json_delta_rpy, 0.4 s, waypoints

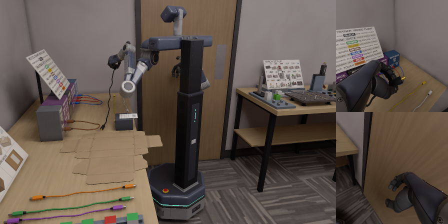R 379 -331 172, 2 21 -98, 100 -9 0, 28, tips 15 25 124, 24 68 125, 6 69 125, -10 40 66, -21 39 60. L 354 321 331, 49 -33 -81, -70 -71 -13, 15, tips 15 -30 124, 23 -60 125, 6 -61 125, -10 -43 56, -22 -42 50. Base. Camera -1272 1283 667, 69 -64 -35, -67 -74 2

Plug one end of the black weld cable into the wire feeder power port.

{"right": {"position": {"x": 0.7, "y": -0.1, "z": -0.3}, "thumb": {"thumb_x": 0.2, "thumb_y": 0.4, "thumb_z": 0.0}, "index": {"index_x": 0.0, "index_y": -0.3, "index_z": 0.0}, "middle": {"middle_x": 0.0, "middle_y": -0.8, "middle_z": -0.1}, "ring": {"ring_x": 0.0, "ring_y": 0.3, "ring_z": -0.4}, "little": {"little_x": 0.3, "little_y": -0.1, "little_z": 0.1}}, "left": {"position": {"x": 53.8, "y": -28.1, "z": -32.4}, "rotation": {"roll": -0.6, "pitch": 2.5, "yaw": 6.6}, "grip": 0.01, "thumb": {"thumb_x": 1.3, "thumb_y": -19.9, "thumb_z": -6.9}, "index": {"index_x": -1.2, "index_y": 8.5, "index_z": -3.0}, "middle": {"middle_x": -0.5, "middle_y": 10.1, "middle_z": -4.7}, "ring": {"ring_x": -0.4, "ring_y": 0.4, "ring_z": 0.1}, "little": {"little_x": 0.6, "little_y": 0.4, "little_z": 0.3}}, "base": {"forward": -0.2, "left": 0.1, "turn_left": 0.0}}
